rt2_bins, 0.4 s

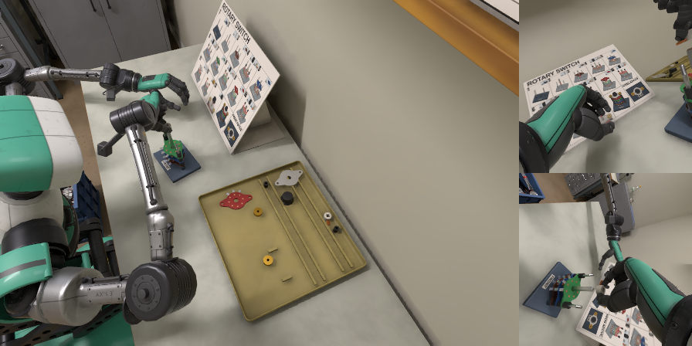R 489 65 168, 49 11 -86, -14 99 5, 6, tips 16 33 124, 16 63 125, 6 45 63, -10 43 56, -22 42 51. L 569 224 78, 50 -43 -75, -75 22 -63, 20, tips 15 -30 124, 21 -64 125, 4 -65 125, -12 -65 122, -27 -67 109. Base. Camera 432 -577 806, 27 51 -82, 89 -45 2

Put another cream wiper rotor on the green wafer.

0 128 128 123 129 128 128 255 128 128 128 128 128 128 128 128 128 128 128 128 128 128 128 128 128 128 128 128 128 202 128 128 128 128 128 128 128 128 128 128 128 128 128 128 128 128 128 128
